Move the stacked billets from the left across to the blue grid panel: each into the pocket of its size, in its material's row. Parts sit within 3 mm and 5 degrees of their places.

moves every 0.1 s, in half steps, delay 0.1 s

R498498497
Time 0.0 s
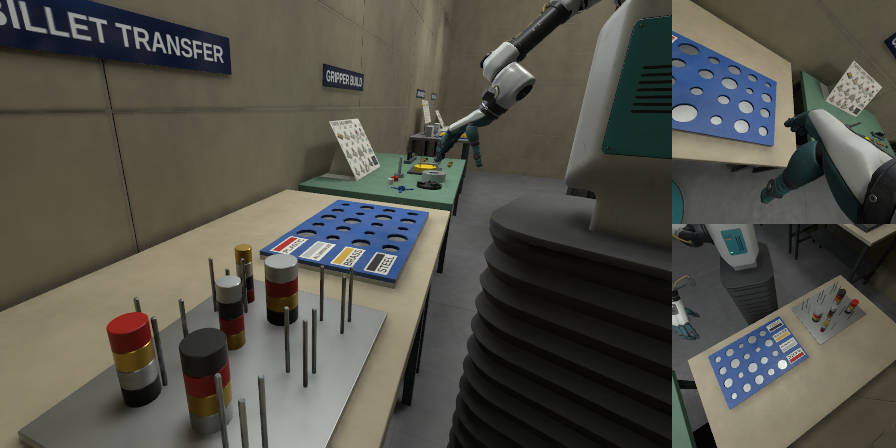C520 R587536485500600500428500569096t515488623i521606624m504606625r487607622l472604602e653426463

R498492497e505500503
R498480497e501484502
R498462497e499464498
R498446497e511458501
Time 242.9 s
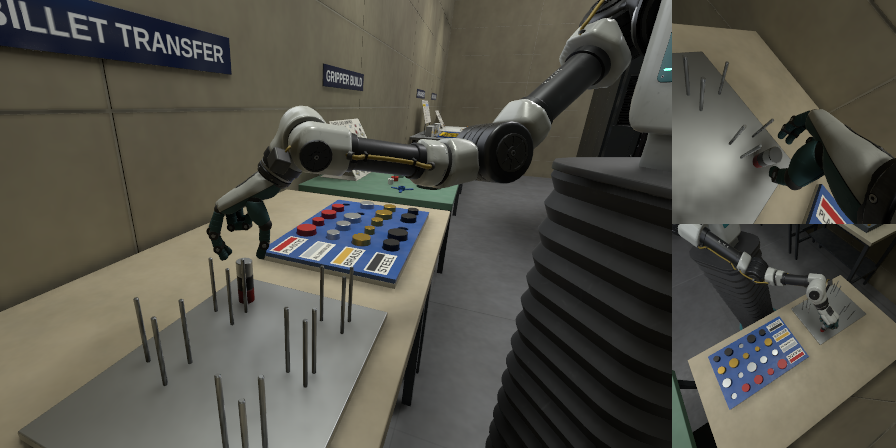C520 R463561381500600500400500505045t515517624i524577626m506576625r490540566l478539560e566519391

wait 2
R503496498
hold
R502504496t500512500i500487500m500488500
R502516496
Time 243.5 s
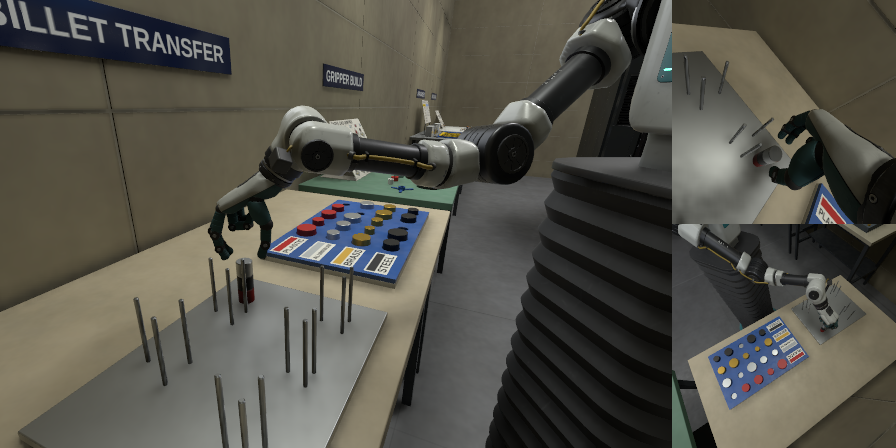C520 R463562381500600500400500505041t515519624i524575626m506574626r490540566l478539560e566519391

R502524496t500512500i499487500m500488500
R502520499t500504500
R503512500t501500500m500499500
Rt502516495i499491497m500493497r500500499l501500499
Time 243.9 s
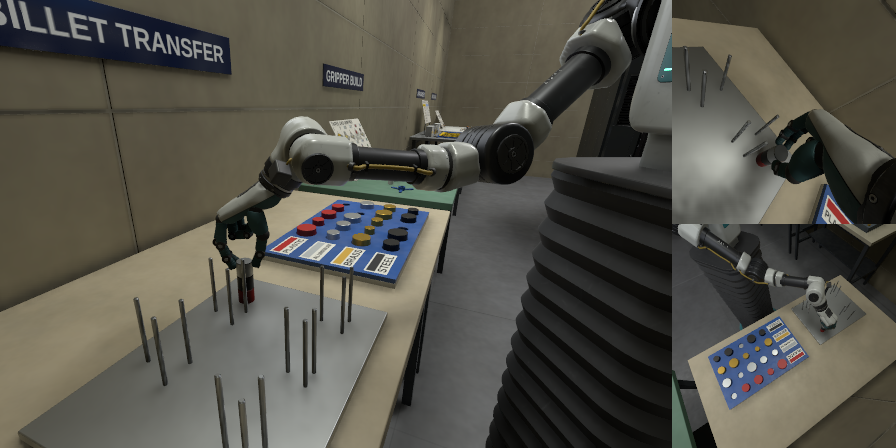C520 R463566381500600500400500505023t514526625i524564626m506564626r490540566l478539560e566519392

R504502499t504531488i498485494m500487493r500500497l501500497
Rt504533486i498484493m500485493
Rt503531488i497483494r500500497
Rt503529489i497484494m499486494r500500497l501501497
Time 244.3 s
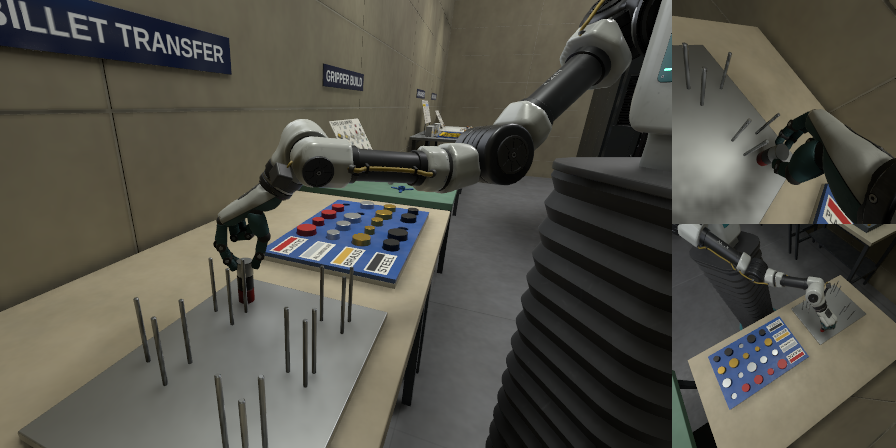C520 R463566381500600500400500505019t515529624i525563625m507563625r490540563l479539557e566519392

R504488502500502500500t503528490i497485495
R507472509500504500500t502526490m499488495r500500497
R519462533501508502500t502524492i498487496m499489496r500501497l500500498
R534466565501514502500t502522493i498488496m500490496l500500498
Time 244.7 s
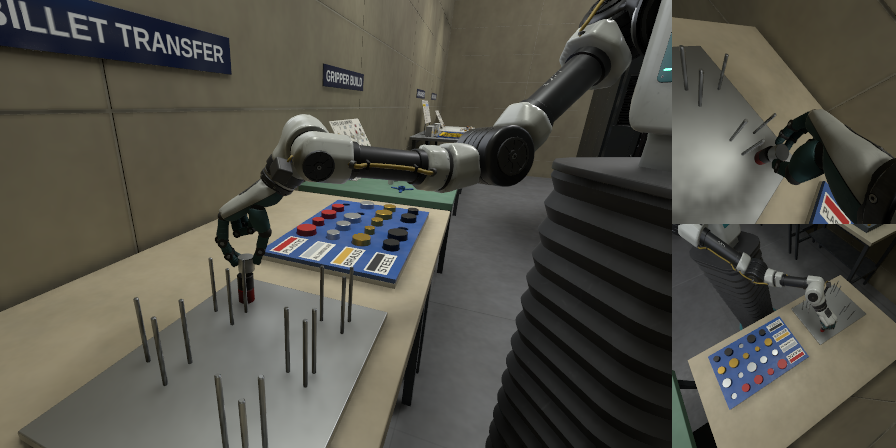C520 R464563384500600500400500508020t515529624i524563626m506563625r490540560l479540554e568521392

R548480592500520500500t502521493r500501497l500500498
R552490604500524500500t502519494i498489497m500490497l500501498
R553498606502524499500m499491497r500501498
R552502607502524499500
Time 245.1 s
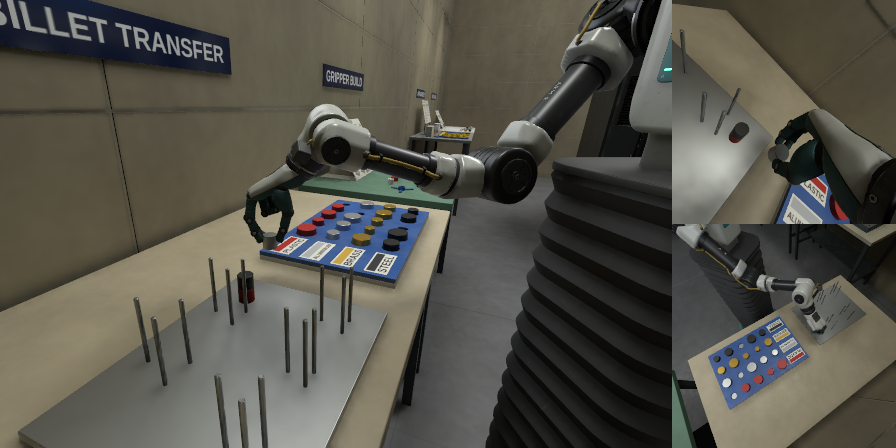C520 R474561403499600500403500522020t515529624i525563626m506564626r490541557l478541552e576531401

R552502607502524499500t502518495r500502499l500501499
R553502606500524500500t502517495i498490497
R553502606500526500500
R553502606500524500500t502517495m500492497
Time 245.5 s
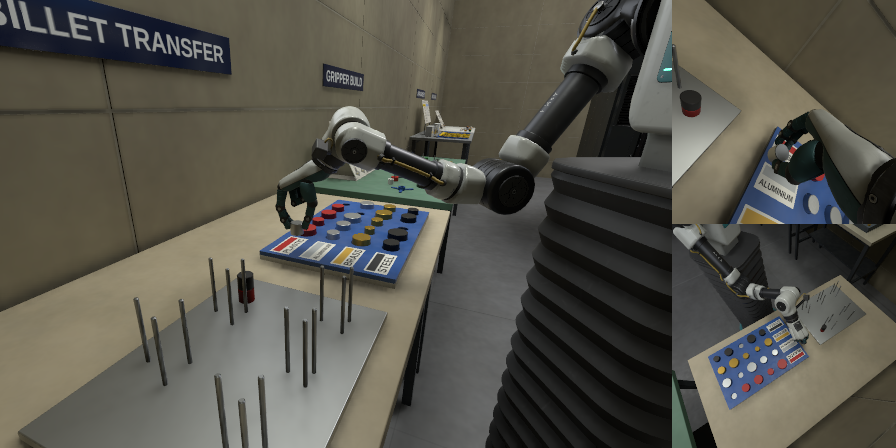C520 R483562422499600500407500536020t515528624i525563626m506563626r490543556l478542551e581537411

R553502606502524499500t502516496i498491497
R553502606502524499500
R553502606502526499500m500493497
R552502607500524500500
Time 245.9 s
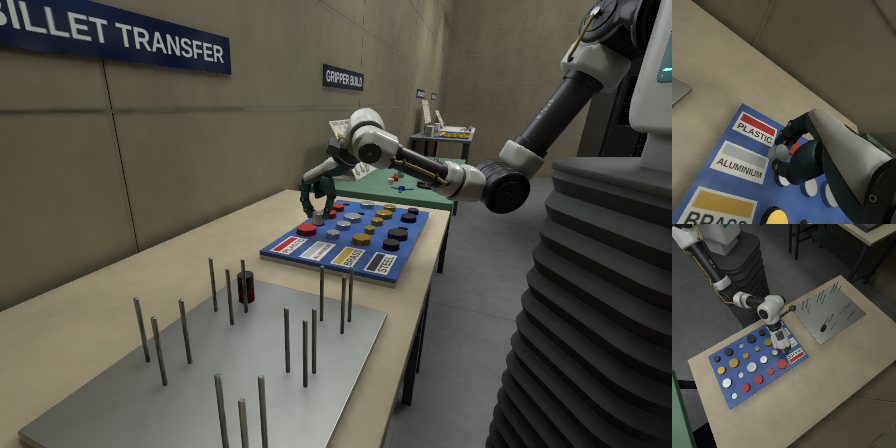C520 R495563446500600500415500553020t515528625i524563626m506563626r490543556l478542551e592541432

R551500605500524500500
R553500606500524500500
R552502604502524499500
R553502606502524499500t502517495m500493497
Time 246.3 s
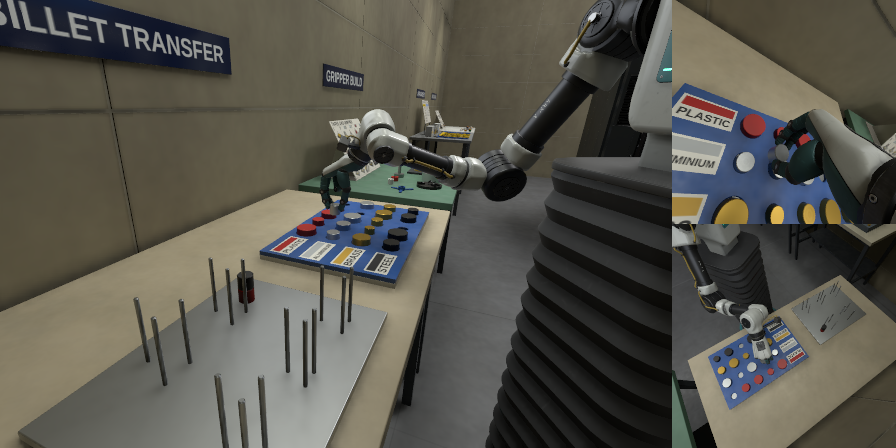C520 R505564467500600500425500567020t515528625i524563626m506563625r490543556l478542551e602537453

R552502604500524500500
R553502606500524500500
R552506604500524500500
R550512601502524499500
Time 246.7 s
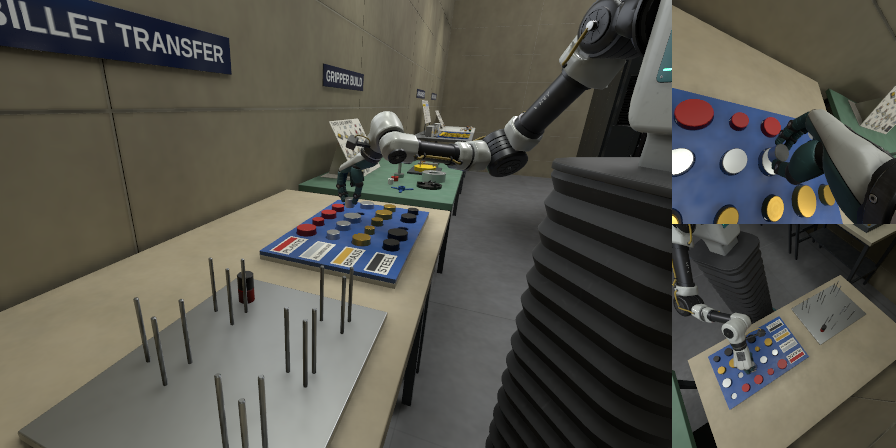C520 R516566488500600500437500578020t515528624i524563626m506563625r490543556l478542551e612524475

R541524587502522499500t501518495
R534536568500516500500
R521538539500510500500
R511528517
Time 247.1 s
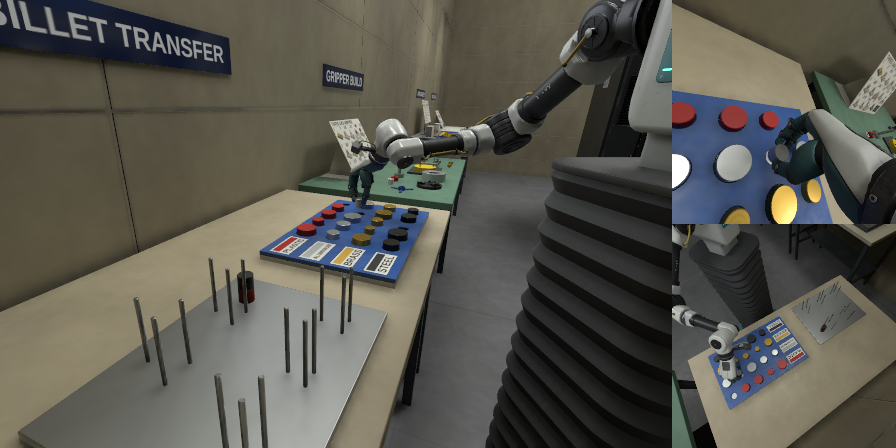C520 R523572503500600500447500585020t514528624i524563626m506563625r490543556l478542551e618516483

R501516502
R499508498
hold
hold
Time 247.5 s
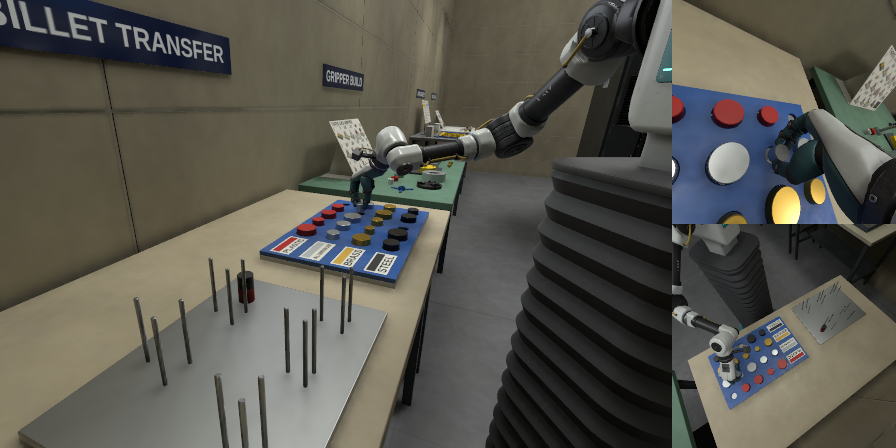C520 R523575503500600500447500585020t514528624i524563626m506563625r490543556l478542551e618519481

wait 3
R499496496
hold
R498496497
hold
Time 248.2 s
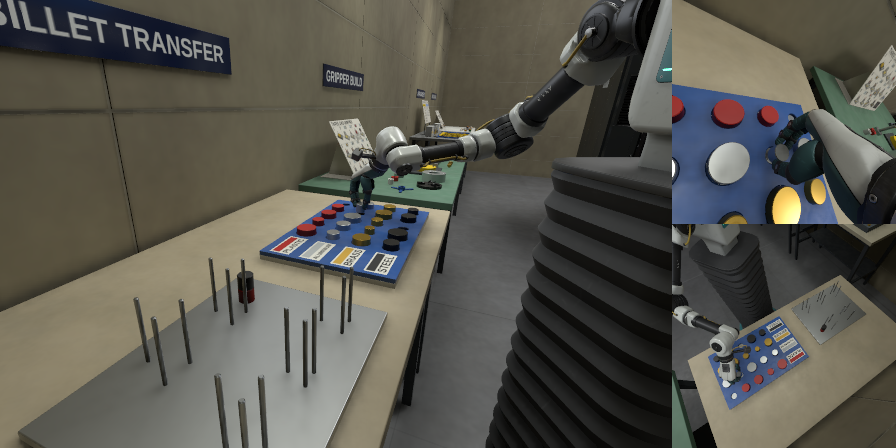C520 R523575503500600500447500585020t514528624i524563626m506563625r490543556l478542551e617519481

hold
hold
R500498497
R502500499
R501504502
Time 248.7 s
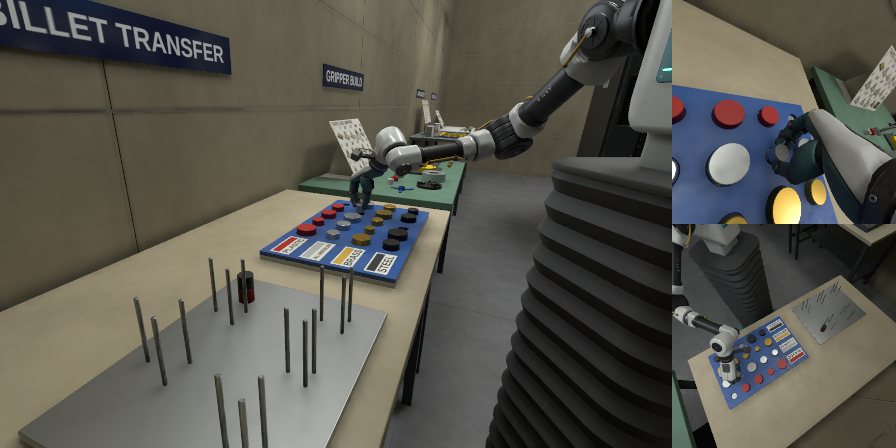C520 R522575503500600500447500585020t514528624i524563626m506563625r490543556l478542551e617519481

R501506502
R502508499
R500510497t503518495i498490497m500492497
R500510497
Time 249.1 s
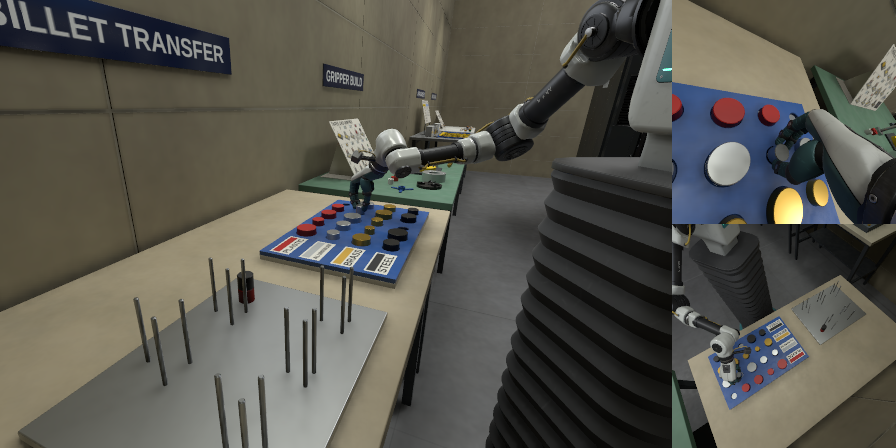C520 R523577503500600500447500585020t514528624i524563626m506563625r490543556l478542551e617521479

R500508497
R500506497
hold
hold
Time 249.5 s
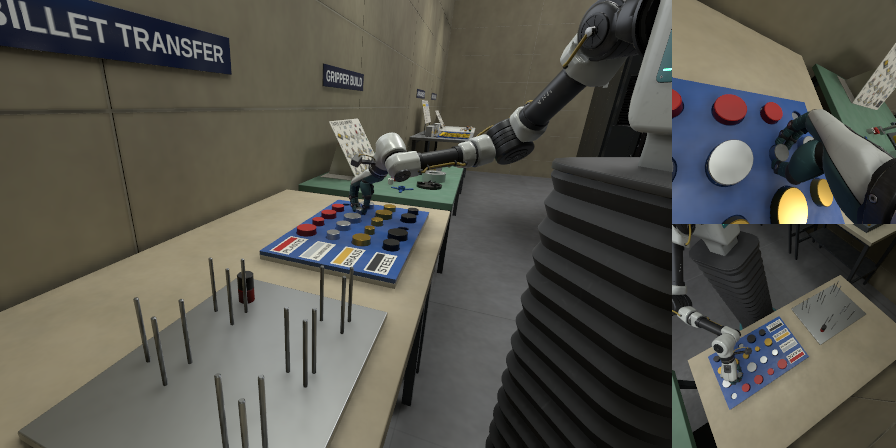C520 R523579503500600500447500585020t515528624i524563626m506563625r490543556l478542551e617522478

Rt501516495i499491497m500493497
Rt501507498i499496499m500497499
Rt500499500i500501500m500501500
R500492500t500497500i500503500m500503500
R499474498t500496500i500505500m500505500
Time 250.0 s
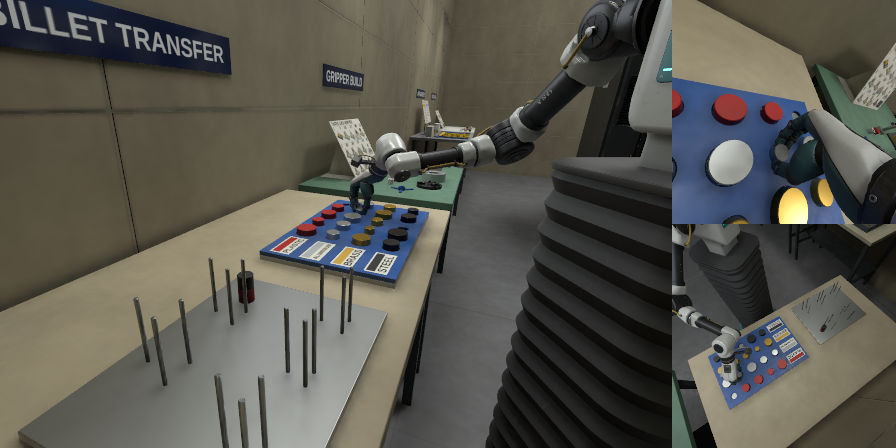C520 R523579503500600500447500585023t515526624i524564626m506564625r490543556l478542551e617522478

R497454492500498500500t500488500i500514500m500513500r500499502l500499501
R485448466500492500500t500491500i499512500m500511500r500498506l501498505
R472456436500486500500t500494500i500508500m500507500r500499505l500499504
R456468407500480500500r500499503l501498504
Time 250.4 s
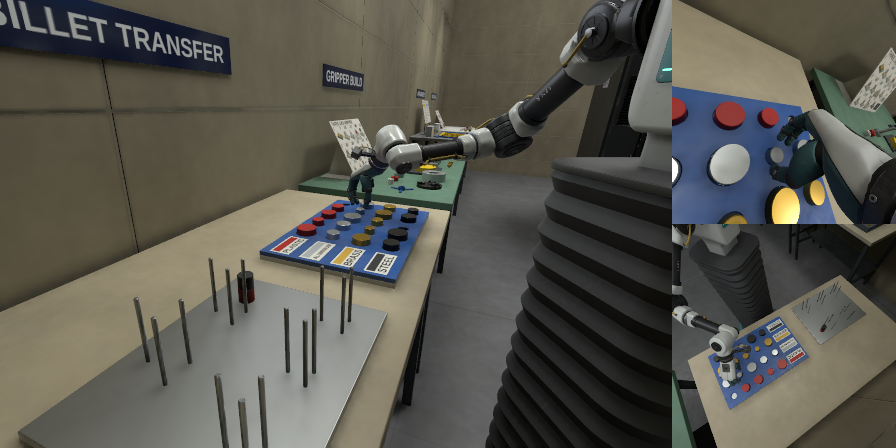C520 R522573502500600500446500584043t515518625i524575626m506575626r490542558l478541552e617518481

R451478393500478500500t500501500i500499500r500498503l501498503
R449486387500476500500r500498504l501499503
R447490389500476500500
R447492389500474500500
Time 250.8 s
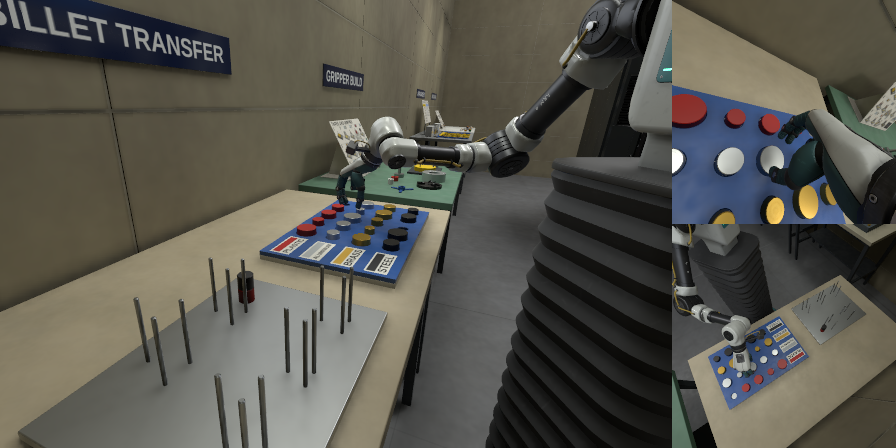C520 R511568480500600500433500574044t515517624i524576626m506577625r490539564l479538558e607534462

R447492389500474500500r500501501l500500501
R450490389500476500500r500501501l500500501
R449490387500476500500
R449490387500476500500l500500501
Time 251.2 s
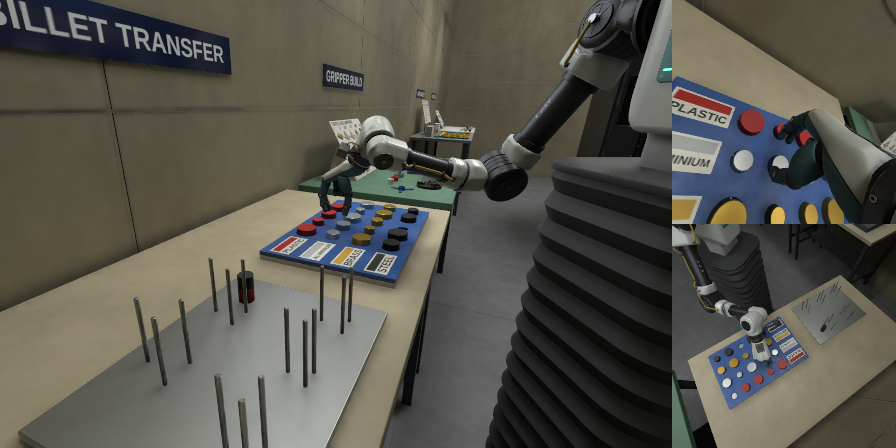C520 R500567458500600500421500561044t515517624i524576626m506577625r490540565l479539559e596541440

R450490389500476500500
R450490389500474500500
R450490389498474501500
R450490389498476501500
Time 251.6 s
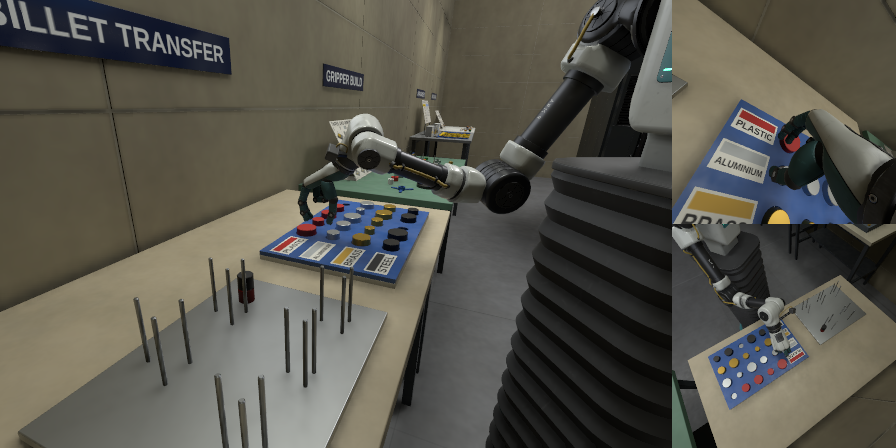C520 R490565436501600500411500547044t515517624i524576626m506577625r490540566l479539560e587540421

R450490389498476501500
R450490389501476502500
R450488389501474502500
R451488391500476500500
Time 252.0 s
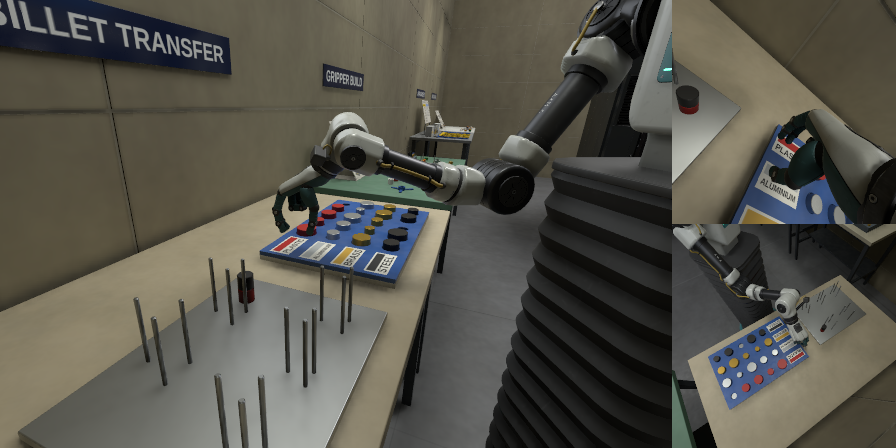C520 R479564414500600500405500531044t515517624i524576626m506577625r490540566l479539560e579534406

R451488391498476501500
R453494389498476501500
R452498392498476501500
R461508409498480501500
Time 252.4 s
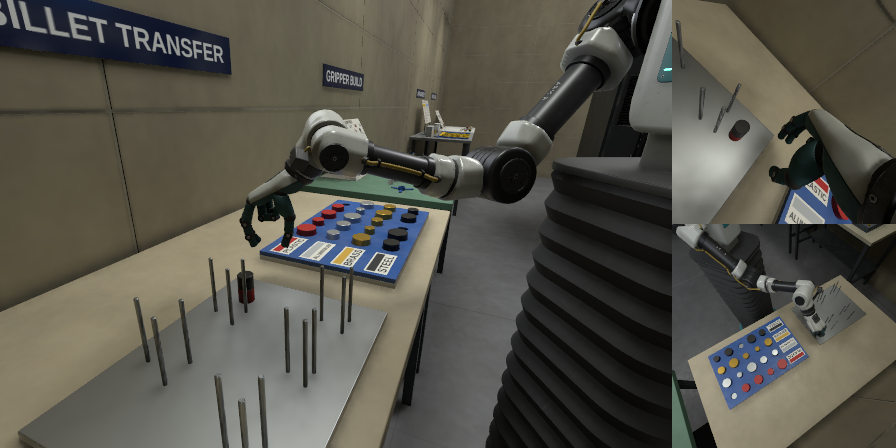C520 R469563393501600500401501515044t515517624i524576626m506577625r490540566l479539560e570524395

R471516431500484503500
R486520463
R496516485
R502510499
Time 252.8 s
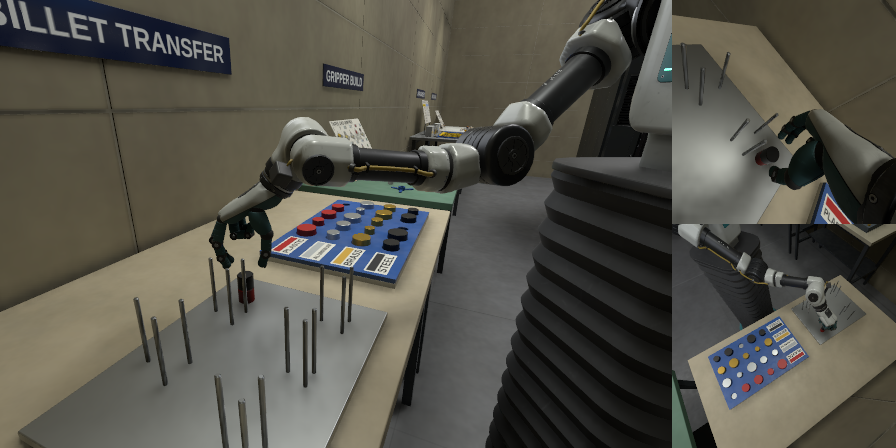C520 R463567381500600500400500505044t515517624i524576626m506577625r490540566l479539560e566519391

R503504500500500500500
hold
hold
hold
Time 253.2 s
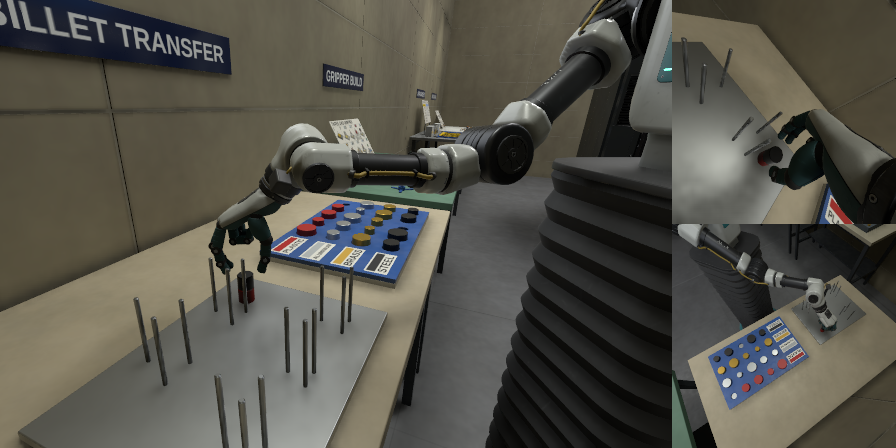C520 R463568381500600500400500505044t515517624i524576626m506577625r490540566l479539560e566519392

hold
hold
R504498499
hold
R504496499
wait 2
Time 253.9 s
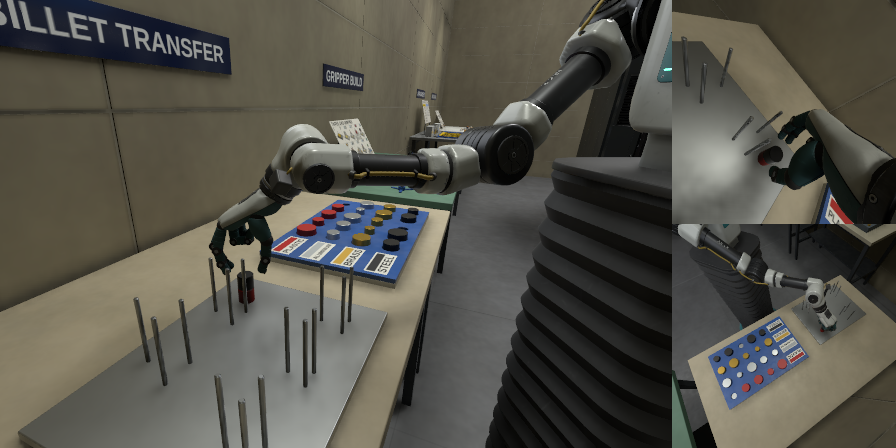C520 R463568381500600500400500505044t515517624i524576626m506577625r490540566l479539560e567520392

hold
R502510499t500512500i500486500m500488500
R502522499
R503524500t500512500i500492499m500487500
R502514499t500504500i500495499
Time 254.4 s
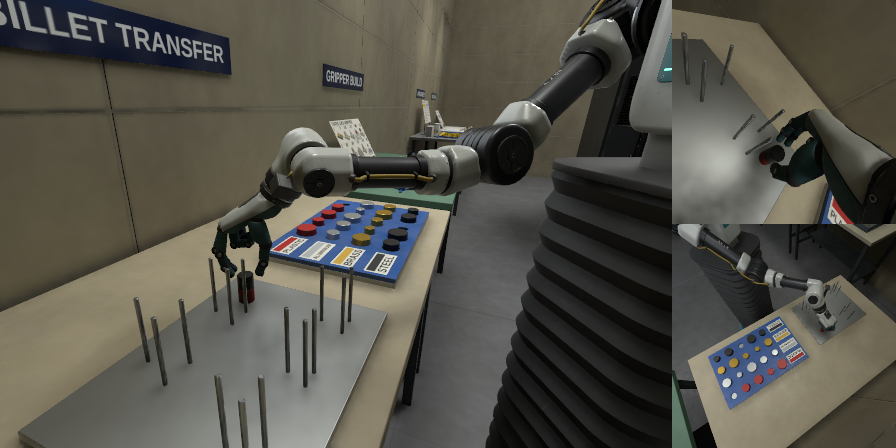C520 R463571381500600500400500505024t515527625i524565626m506566626r490540566l479539560e566519392

R503508500t501506498i499493498m500497498
Rt502520493i498486496m499492495r500500498l500501498
Rt503527490i498485495m499490494r500500497l501500497
Rt503528489i497484495m499489495l501501497
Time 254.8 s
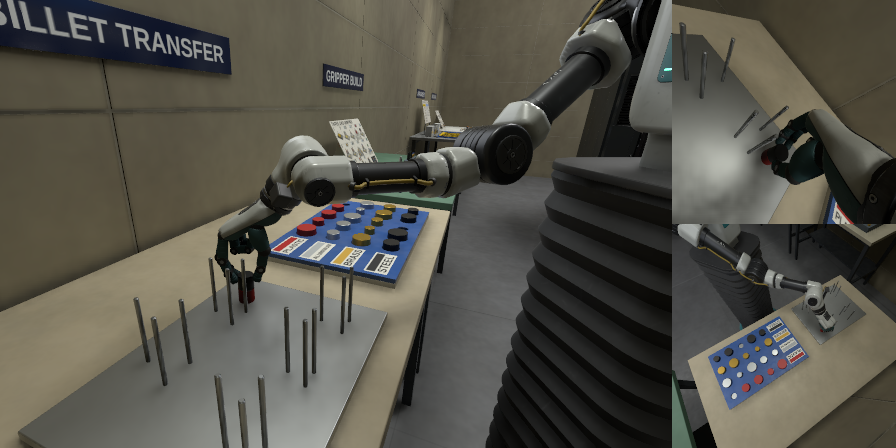C520 R463573381500600500400500505020t515528624i524563625m506563624r490540565l478539559e566519392

Rt504532487i497482494m500487495r500500497l501501497
R504496499t504532486i496481493m500487494r500500497
R509480505500502500500t504531487l500500498
R520466515500506500500t504526490i497483494m500489495r500500497l500500498
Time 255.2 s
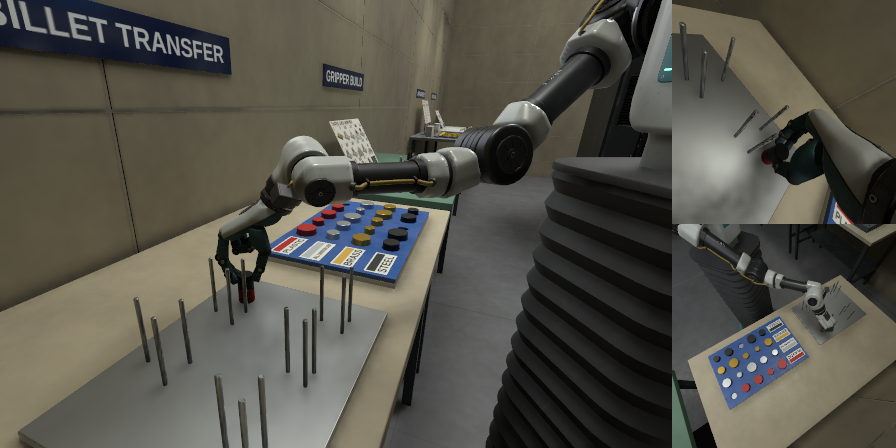C520 R463573382500600500400500505019t514530624i524563626m506563624r491540561l479540555e567520392

R541460539500514500500t503518494i498487496m500493497l500500498
R565468563500522500500t502516495i498489496m500494498r500501497l500501498
R580480582500526500500i498488496l500501498
R584488586500528500500t503518494m500493497
